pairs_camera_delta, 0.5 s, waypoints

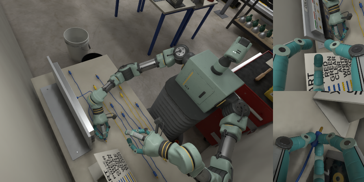R -195 273 953, 16 97 18, -59 25 -77, 9, tips 0 -14 146, 7 4 144, -13 9 147. L -23 182 655, -78 -13 62, 61 -42 68, 25, tips 0 21 146, 18 -10 147, -18 -10 146. Base. Camera 1018, 20 -53 -83

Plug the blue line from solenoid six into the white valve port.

R: position x=+6 y=-10 z=-11 rotation rx=+0.0 ry=+0.1 rz=-0.1 grip=-9 thumb thumb_x=+0 thumb_y=+4 thumb_z=-1 index index_x=+0 index_y=+0 index_z=+0 middle middle_x=+4 middle_y=-5 middle_z=-2 | L: position x=+0 y=+0 z=+0 rotation rx=+0.0 ry=+0.0 rz=+0.0 grip=+1 index index_x=+1 index_y=-1 index_z=+0 middle middle_x=+0 middle_y=+0 middle_z=+0 | base forward=+0 left=+0 turn_left=+0.0
